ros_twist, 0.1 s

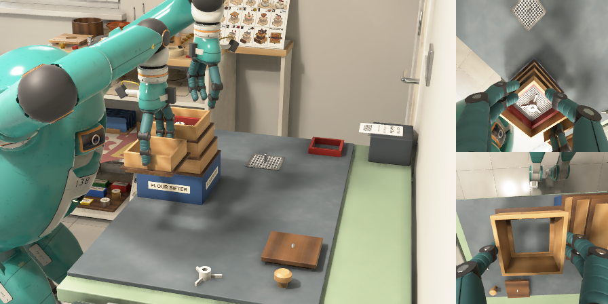R 373 -148 172, 1 1 -100, 0 100 1, 96, tips 0 -58 146, 12 55 147, -12 55 146. L 421 57 223, -3 1 -100, 70 -72 -3, 41, tips 0 29 145, 12 -28 146, -12 -29 146. Base. Camera 832 -1354 688, -23 90 -38, 97 25 1

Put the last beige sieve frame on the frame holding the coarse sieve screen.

right_twist: {linear: {x: 0.003, y: 0.064, z: 0.228}, angular: {x: 0.00, y: 0.00, z: 0.00}}
right_gripper: {position: 0.081}
right_thumb: {thumb_x: 0.000, thumb_y: 0.000, thumb_z: 0.000}
right_index: {index_x: 0.000, index_y: 0.000, index_z: 0.000}
right_middle: {middle_x: 0.000, middle_y: 0.000, middle_z: 0.000}
left_twist: {linear: {x: 0.115, y: 0.143, z: -0.120}, angular: {x: 0.01, y: -0.02, z: 0.00}}
left_gripper: {position: 0.041}
left_thumb: {thumb_x: 0.000, thumb_y: 0.000, thumb_z: 0.000}
left_index: {index_x: 0.000, index_y: 0.000, index_z: 0.000}
left_middle: {middle_x: 0.000, middle_y: 0.000, middle_z: 0.000}
cmd_vel: {linear: {x: 0.000, y: 0.000}, angular: {z: 0.00}}
